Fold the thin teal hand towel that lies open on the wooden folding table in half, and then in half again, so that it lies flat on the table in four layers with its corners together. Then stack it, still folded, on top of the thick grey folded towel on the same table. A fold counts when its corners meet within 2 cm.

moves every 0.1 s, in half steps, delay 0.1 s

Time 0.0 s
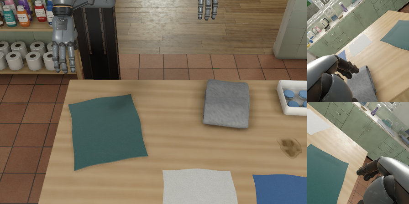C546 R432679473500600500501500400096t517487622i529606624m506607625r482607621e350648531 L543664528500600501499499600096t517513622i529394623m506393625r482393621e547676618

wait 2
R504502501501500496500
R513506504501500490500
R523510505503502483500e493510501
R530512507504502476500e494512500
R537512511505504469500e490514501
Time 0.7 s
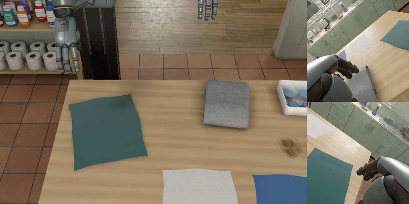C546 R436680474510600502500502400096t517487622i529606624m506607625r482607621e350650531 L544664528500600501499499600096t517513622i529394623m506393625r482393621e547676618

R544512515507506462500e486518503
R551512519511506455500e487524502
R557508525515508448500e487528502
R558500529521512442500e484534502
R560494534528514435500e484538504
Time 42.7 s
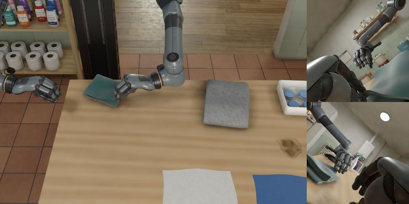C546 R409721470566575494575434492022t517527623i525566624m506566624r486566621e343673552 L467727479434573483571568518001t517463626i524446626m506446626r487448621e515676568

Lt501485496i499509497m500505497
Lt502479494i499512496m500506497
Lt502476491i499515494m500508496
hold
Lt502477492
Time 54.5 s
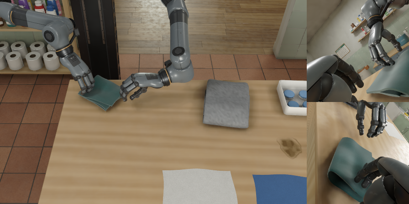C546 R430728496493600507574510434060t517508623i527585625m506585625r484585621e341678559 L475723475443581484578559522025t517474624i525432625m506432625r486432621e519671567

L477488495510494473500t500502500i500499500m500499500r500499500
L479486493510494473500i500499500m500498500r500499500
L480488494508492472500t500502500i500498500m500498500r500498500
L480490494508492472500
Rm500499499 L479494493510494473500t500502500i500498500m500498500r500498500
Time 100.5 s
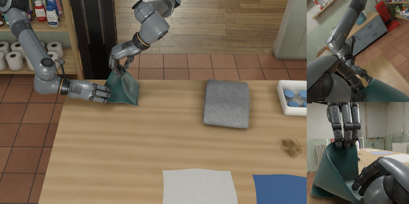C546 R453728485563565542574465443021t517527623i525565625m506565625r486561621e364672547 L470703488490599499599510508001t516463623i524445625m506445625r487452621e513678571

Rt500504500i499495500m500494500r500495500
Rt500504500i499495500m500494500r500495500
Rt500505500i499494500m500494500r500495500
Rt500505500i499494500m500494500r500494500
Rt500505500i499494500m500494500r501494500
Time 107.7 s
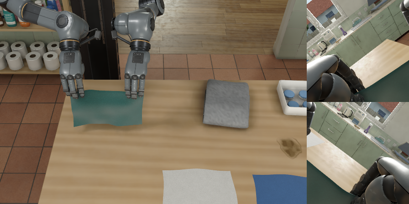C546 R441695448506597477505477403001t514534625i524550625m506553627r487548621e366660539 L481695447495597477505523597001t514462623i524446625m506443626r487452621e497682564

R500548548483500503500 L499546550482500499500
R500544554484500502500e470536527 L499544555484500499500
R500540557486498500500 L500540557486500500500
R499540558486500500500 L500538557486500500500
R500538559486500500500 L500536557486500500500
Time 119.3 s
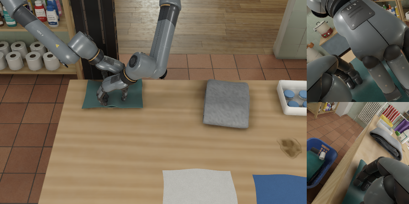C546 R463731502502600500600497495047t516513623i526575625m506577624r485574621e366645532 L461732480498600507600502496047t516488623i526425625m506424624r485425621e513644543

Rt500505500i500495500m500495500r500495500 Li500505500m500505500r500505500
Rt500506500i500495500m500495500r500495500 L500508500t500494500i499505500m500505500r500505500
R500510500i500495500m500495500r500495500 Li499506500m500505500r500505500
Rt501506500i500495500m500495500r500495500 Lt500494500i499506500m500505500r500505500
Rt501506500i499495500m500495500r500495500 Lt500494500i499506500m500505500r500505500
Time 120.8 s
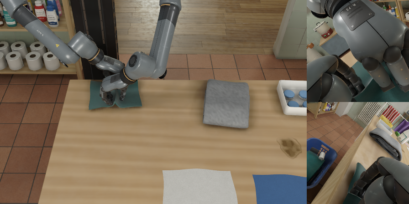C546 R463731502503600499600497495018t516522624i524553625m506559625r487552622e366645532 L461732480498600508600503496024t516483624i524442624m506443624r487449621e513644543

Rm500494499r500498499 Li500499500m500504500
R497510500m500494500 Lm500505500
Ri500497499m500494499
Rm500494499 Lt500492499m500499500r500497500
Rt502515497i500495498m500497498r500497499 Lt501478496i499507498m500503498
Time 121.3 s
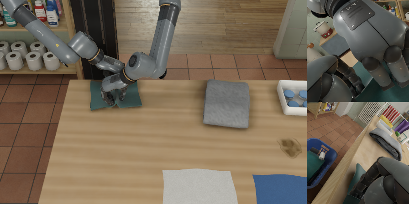C546 R463731502503600499600497495013t516521624i524550625m506552625r487551622e366645532 L461732480498600507600503496021t517483624i525442624m506448624r487453621e513644543

Rt503528493i499488495m500494496r500496498 L504508499t503467492i499514495m500506497r500498500
Rt505538487i499482491m500491494r500494497 Lt504465488i499517493m500509496
Rt505537486i498481491 L501508499t504469488i499516493m500510496r500501500
R499508501t505536486m500491495 Lt504469488r500502500
Rt505536486i498481490m500490495r500496498 Li499517493m500511496
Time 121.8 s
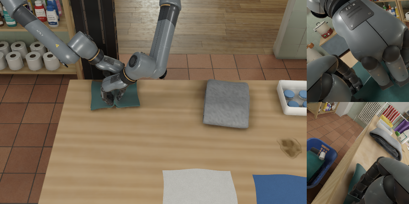C546 R463731502503600499600497495007t515526624i524548624m506550624r487550621e366645532 L461732480498600507600503496008t516471623i524445624m506448624r487450621e513644543

Rt505537486m500489495 Lt504469488m500512496r500502500
Rt505538486 Lt504468487i499518492m500513495
R499510501t505537486 L503510497
Li498518492m500513495
hold
R499504501 L504506499t505467487
R500486500 L507486499t505466487i498519492m500513494
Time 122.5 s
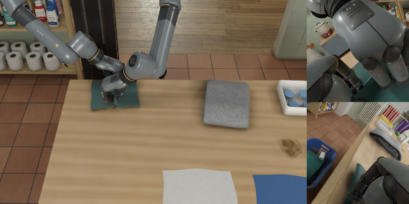C546 R463731502503600499600497495006t515527624i524549624m506550625r487550621e366645532 L461732480497600507600503496007t516471623i524447624m506449625r487452621e513644543

R503462500 L511464497
R507440501501500499500t505537486 L514442497t505465486
R513432504 L517430500i498520491
R524434504500500497500m500488494 L527432501500500497500t505464485
R534440500500500497500 L538438498500500494500
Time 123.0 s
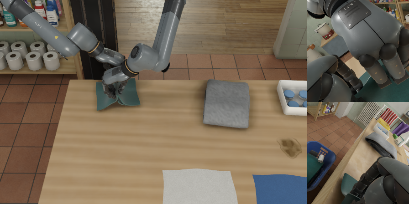C546 R464720502503600500600497496006t515527624i524550625m506551625r487551621e364637530 L464721480498600508600503496007t516471624i524447625m506449626r487453621e518637545

R544444498501500496500t505537485 L547444495
R545448500500500494500 L548448497501500496500
R542454503 L544452498500500494500
R534462503500502497500 L537460500
R518480501500500497500 L520478500
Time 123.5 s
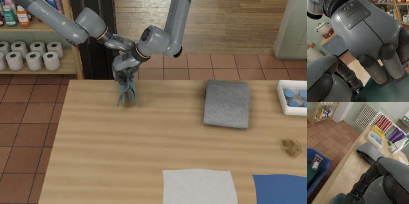C546 R475705502507600500600493496006t515528624i524550625m506551626r487551621e370630529 L475706480502600508600499496007t516471624i524448625m506449626r487453621e525627549

R506494500
R500500500
hold
hold
hold
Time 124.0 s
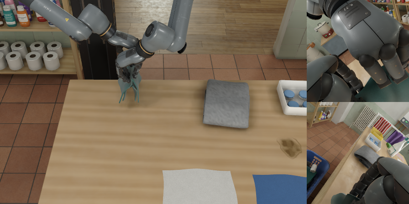C546 R478703502508600500600492496006t515528624i524550625m506551626r487551621e372629529 L477704480502600508600498496007t516471624i524448625m506449626r487453621e526626550

hold
hold
hold
hold
hold
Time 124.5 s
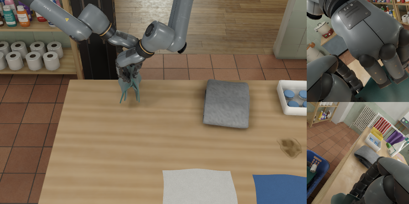C546 R478703502508600500600492496006t515528624i524550625m506551626r487551621e372629529 L477703480502600508600498496007t516471624i524448625m506449626r487453621e525626550

hold
hold
hold
hold
hold
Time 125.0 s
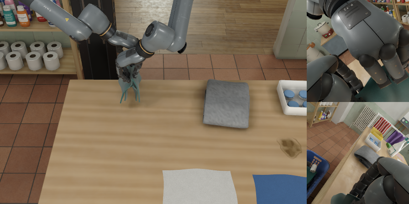C546 R478703502508600500600492496006t515528624i524550625m506551626r487551621e372629529 L477703481502600508600498496007t516471624i524448625m506449626r487453621e525626550

hold
hold
hold
hold
hold
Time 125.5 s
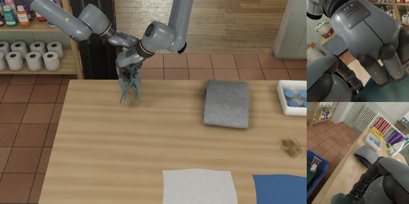C546 R478703502508600500600492496006t515528624i524550625m506551626r487551621e372629529 L477703481502600508600498496007t516471624i524448625m506449626r487453621e525626550

R500498500499502490500 L501500499500500489500
R501498501498502479500 L499500499498500479500
R500498500498500473500 L496498499498500473500
R500498500498500470500m500487493 L494500500498500470500
R503498500498500470500 L494500500497500469500
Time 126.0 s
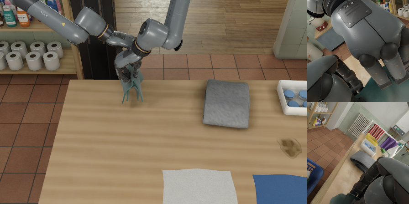C546 R479702502520598499598480496006t516528624i524551625m506551626r487551621e367635530 L478704481515599508599485496006t516472624i524448625m506449626r487453621e524623548

R506498500498500470500 L496500501497500469500t505463485
R506498500498500467500 L497500503498500470500
R503500500497500469500 L497502503500500472500
R501500499497500475500 L497502500500500475500i498518492
R503500500500502480500 L497500500500500480500
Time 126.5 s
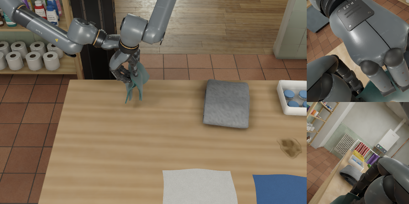C546 R481701502546589498589454497006t515529624i524552625m506552627r487550621e359656537 L478704481542591506591459497006t516472624i524450624m506449625r487453621e518616543

R503500500500502489500 L500500500500500489500
Lt505461484i499518491
hold
Ri498477489
hold
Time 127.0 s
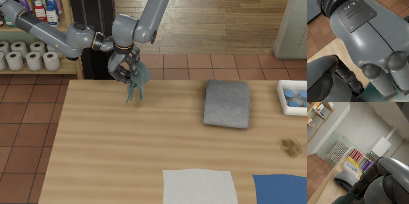C546 R482701502554584498584446496006t515529624i524552625m506552627r487550621e359663541 L478704481550586506587450497006t515473624i524451624m506449625r487453621e515614541

hold
hold
hold
hold
hold
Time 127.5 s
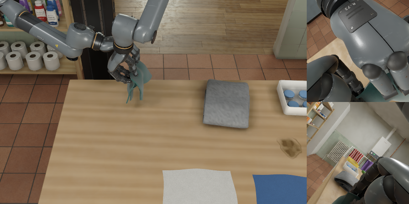C546 R482701502554584498584446496006t515529624i524552625m506552627r487550621e359663541 L478704481550586506587450497006t515473624i524451624m506449625r487453621e515614541

hold
hold
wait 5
R497502500 L497502500
R492518500500500497500 L490514501500500497500
R484536502 L482528502
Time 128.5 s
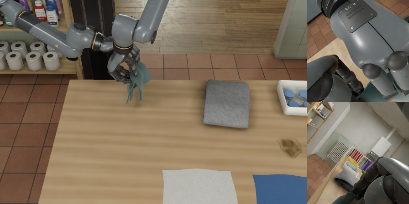C546 R481701502554584498584446496006t515529624i524552625m506552627r487550621e358663541 L478704480550586506587450497006t515473624i524451624m506449625r487453621e515614541

R479542502500500494500 L476536502500500494500
R475538500499500493500 L472534500500500494500
R466528500500500494500 L463524500500500494500
R459518502500500494500 L459516502499502493500
R455516503500500494500 L455514500499502493500
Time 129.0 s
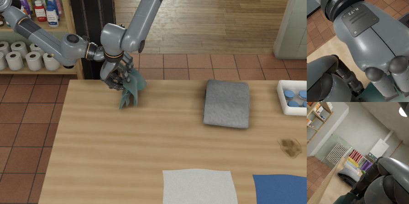C546 R474711502558581498581442496006t515530623i524552625m506552627r487550621e356671548 L470713481554584506584446497006t515473624i524451624m506449625r487453621e509618537

R455514503500500494500 L455514500500500494500
R456512499500500494500 L456512502500500494500
R462512502500500494500 L460512500499500496500
R476508502 L476506502
R493502501500500497500 L493502501499500499500
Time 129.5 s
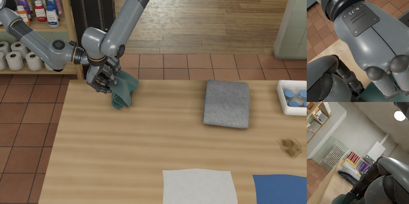C546 R463714502562578497578438496006t515530623i524552625m506552627r487550621e348676554 L459716481558581506581442497006t515473624i524451624m506450625r487453621e499621533

hold
R503500500
hold
hold
R480510500500500494500 L480510500500500494500
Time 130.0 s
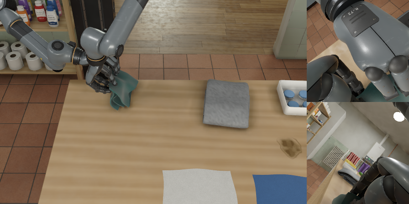C546 R463714502563578497578437496006t515530623i524552625m506552627r487550621e347677555 L459716481558581505581442498006t515473624i524451624m506450625r487453621e498621533

R463520500499500490500 L465520502501500490500
R455524500500500489500 L456524502501500487500
R455524500500500489500 L456524499498500487500
R456524502498500487500 L458526500498502487500
R459524502498500487500 L460526500498502487500
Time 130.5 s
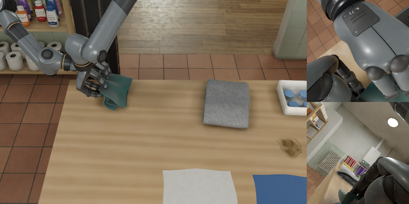C546 R453720502569572497572431497005t515530623i524552625m506552627r487550621e345681561 L449722480566575506575434497006t515473624i524451624m506450625r487453621e487625530

R460526503500500486500 L460526500498500487500
R460524503500500486500 L460524500500500486500
R462522502498500487500 L462522502498500487500
R466520500500500489500 L467520502497500489500
R482512499 L483512500499502493500
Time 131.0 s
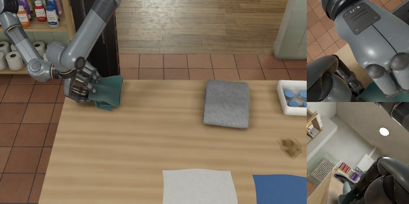C546 R442726502578563496563422497005t515530623i524552625m506552627r487550621e344685568 L439728481574567505567426498006t515473624i524451624m506450625r487453621e471633530

L494504500
hold
R501500501
hold
hold
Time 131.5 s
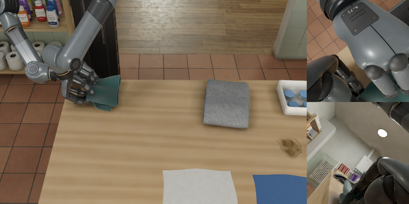C546 R441727502578562497562422497005t515530623i524552625m506552627r487550621e344686568 L438729480575565505566425498006t515473624i524451624m506450625r487453621e466636531

hold
hold
R497502500500500497500 L497502500501500499500
R492504500 L492504500
R489506500500500497500 L489506500500500497500
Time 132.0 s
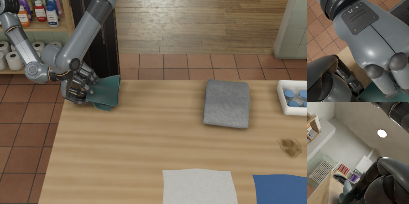C546 R441727502579561497561421497005t515530623i524552625m506552627r487550621e344686568 L437729481576565505565424497006t515473624i524451624m506450625r487453621e466636531

R489506500500500497500t505534487i498477489 L490506501t505462486
Rt504528490i499484493m500491494r500498499 L496502501t504468490i499511495m500508496r500497500
R501498501t503517497i500497499m500498497r500503499 L503498500t503480496i500501499m500500498r499494500
Rt502504500i501508499m500508498r499508500 L506496500t502494499i501490500m500490500r499487501
R503496500t502507500i500503499m500503498r500505500 L506494500t502489499i500496500m500496499r499494500
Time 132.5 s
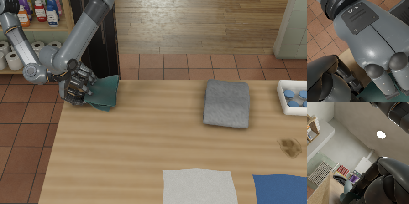C546 R439727502580560497560420497008t516531624i524556626m506555627r487553621e344686569 L436730480576564505564424497008t515471625i524447625m506446626r487448621e463638532

R503496500t501501499i501509498m500507497r499510500 L504494499t502495499i501492499m500494499r499493500
R503496500t501504499i500502498m500502498r500504500 L503494500t501494498i500497499m500498498r500498500
R503496500t501497499i501507497m500507498r499507500 L504494501t501500498i501492498m500492498r499493500
R503494500t501494499i501507498m500508499r499506500 L503494500t501505498i501491498m500491498r499492500
R494496500t501493499i501507499m500508500 L497496500t501506498i501491499m500492499
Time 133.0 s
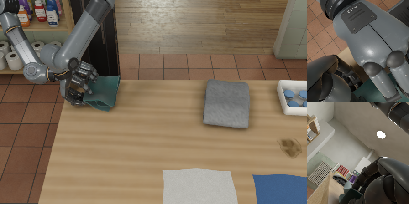C546 R440726502580560497560420497017t517531623i525565623m506565623r486564621e344686569 L437728480576564505564424497016t517468623i525435624m506435624r486438621e465636531

R486500500t500496500i500501501m500502501r500502500 L492498500500498503500t500505500i500497501m500497501
R476500502t500505500i500502502m500500501r500499500 L483498500500500508500t500500501i500497501m500497501
R472498500t501516497i500496500m500497500 L480496500500500511500t501488498i500504500m500502500
R469496500t499499501i500499501m500498501r500501500 L479494499500500514500t502476493i499510498m500506499
R469496500t499499500m500500501r500499500 L477490500500500517500t499504501i500503501m500504501
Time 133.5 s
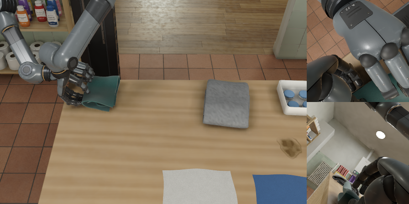C546 R434726502580560497560420497016t518536622i525568624m506568624r486566621e341685570 L433728480572569505569428498019t518466622i526431624m506430624r486433621e466635531

R472494500t499491502i500499501m500499501r500501500 L480486503502500521500t499507502i500498501m500499501r500502500
R477490500m500499500 L486480500502500521500t499515504i500497501m500500501r500501500
R482488502 L490474499502500524500r500499500
R487488502 L493470499502500524500m500501500r500499500e545478497
R493492501 L497480500502500516500e525482497
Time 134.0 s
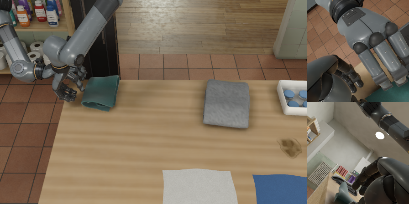C546 R428724502580560497560420497024t517527624i525567625m506567625r486567621e336684571 L428723480557582506582444497023t517472623i525432624m506433625r486433621e474632530

Le508496500
hold
hold
R493498496 L506488497499498510500t500501500m500499500r500499500
R484496493 L511474497499498521500t500503500i500498500m500498500r500498500
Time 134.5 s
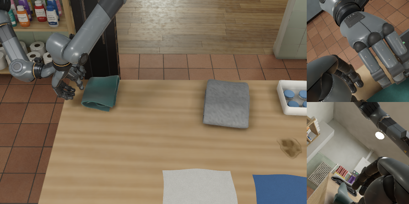C546 R427723502580560497560420497024t517527624i525567625m506567625r486568621e335684572 L427721480552585506585448497024t517473624i525432624m506433625r486433621e477630529

R477494492 L516466498499498527500
R474494492 L517464497499498533500t500503500i500498500m500498500r500498500
R473494490 L525466494497498534500
R474496489 L537472491497496534500i500499500m500498500r500498500
R477496486 L551480488497494534500t500501500r500499500
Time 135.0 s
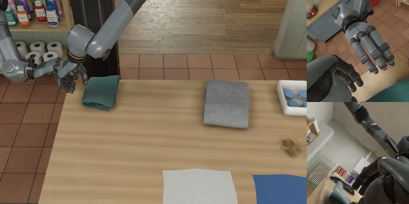C546 R420722499580560497560420497024t517527624i525567625m506567625r486568621e333683571 L432712479526596505597474500030t517477624i526430624m506430625r485430621e495627532

R482496485 L562488488497492534500t500501500i500499500r500499500
R483498483 L569494490497492534500i500499500m500499500
R483498483 L569496490496492533500t500501500i500498500m500499500r500499500
R483498483 L569496490495490534500t500501500
R481498482 L569498490495490534500t500501500m500499500r500499500
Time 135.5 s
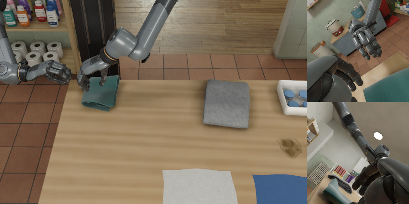C546 R415721495580560497560420497024t517527624i525567625m506567625r486568621e332681568 L448709476494600501600506508033t517478624i526428624m506428625r485428621e516634543

R484498479500502503500 L566506487493490533500t500501500
R486498472500506508500 L562516483495490531500
R484500465502508513500 L561526481496488533500
R486500461502510516500 L555532478496488533500
R488502460500510517500 L554538477495488531500
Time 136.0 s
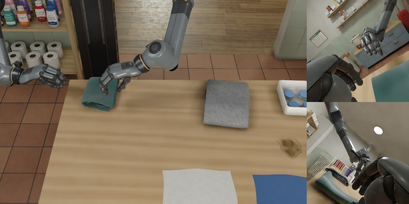C546 R411721487575566494565424494024t517527624i525567625m506567625r486568621e333678564 L464712471464593494592537517035t517479624i526428624m506427625r485428621e525647554

R488500460502510516500 L549538478493488530500
R488500466503510514500 L542532483493488524500
R491500475502508513500 L532524487496490518500
R496500487 L517512494497496511500
hold
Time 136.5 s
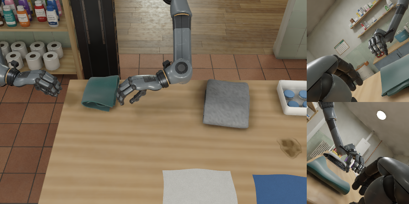C546 R408721478565575489574434487024t517527624i525567625m506567625r486568621e332674560 L475720466444582484578558523035t517479624i526428624m506427625r485428621e518660555

L499500499
hold
hold
L497504531499500504500t500502500i500498500m500498500r500498500
L496510561497500511500t500503500i500497500r500497500
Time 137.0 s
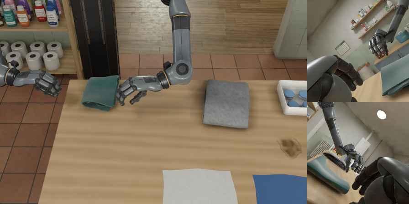C546 R408722478565575489574434487024t517527624i525567625m506567625r486568621e332674560 L475720467443581484578559522035t517479624i526428624m506427625r485427621e516661554

R500498503 L498512582494500517500t500504500i500496500m500496500r500496500
L495512588494500520500i500498500m500498500r500498500
L486516585496500518500t500503500i500497500m500497500r500497500
R499500499 L478520577496500516500
L469524562496500513500t500502500
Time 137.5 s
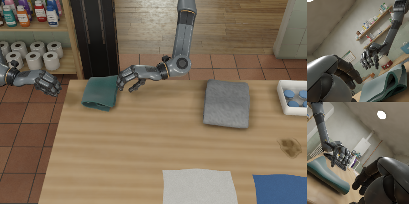C546 R408721478565575489574434487024t517527624i525567625m506567625r486568621e332674560 L472723489432571480568571519044t517483624i526423624m506423625r485423621e529665573

L466524543499500510500
L469518523500502506500
L475508509500502503500
L476504502
L479500499
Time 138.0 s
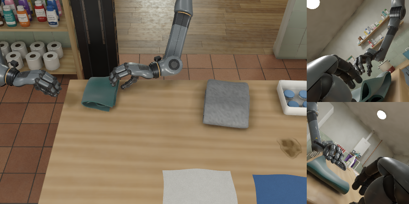C546 R408721478565575489574434487024t517527624i525567625m506567625r486568621e332674560 L464728497428566479563575518046t517484624i526422624m506422625r485422621e529670580

L483492497
L489488497
L491484497
L494486497
L496492499
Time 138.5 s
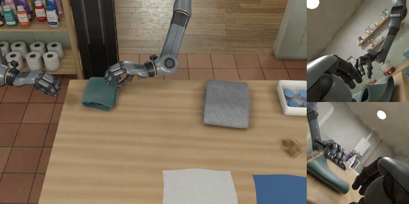C546 R408721478565575489574434487024t517527624i525567625m506567625r486568621e332674560 L460725496428566480564575518046t517484624i526422624m506422625r485422621e529669580

hold
hold
hold
L493496493t500499500i500501500m500501500r500501500
L484492485t500497500i500502500m500502500r500502500
L484494479t500496500r501506500
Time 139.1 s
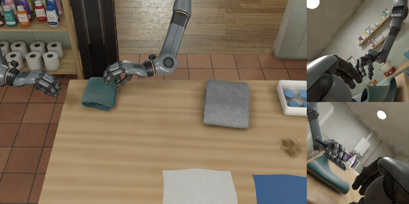C546 R408721478565575489574434487024t517527624i525567625m506567625r486568621e332674560 L458724495428566480563575518045t517484624i526422624m506423625r485422621e529669579

L490498473t501490499i500505500m500503499
L494502472t500499500i500500501m500501500r500502500
L498502470t500492499i500505500m500503500r500504500
L500504472t500501500i500502500m500502500r500501500
L500504472t500497500i500504500r500504500
